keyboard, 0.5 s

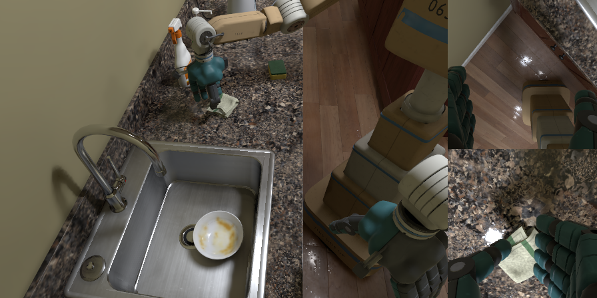R -107 715 842, 0 100 4, -34 -4 94, 35, tips 0 -31 180, 43 30 183, 14 30 183, -14 30 183, -43 30 183. L 253 614 200, 0 100 0, -58 0 82, 156, tips 0 97 180, 43 -93 183, 14 -93 183, -14 -93 183, -43 -93 183. Camera 1650, -6 77 64, 100 8 0

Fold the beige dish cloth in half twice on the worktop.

R> a10 f3 k1 q19 x6 thumb 0 0 1 index 0 -1 0 middle 0 -1 0 ring 0 -1 0 little 0 -1 0
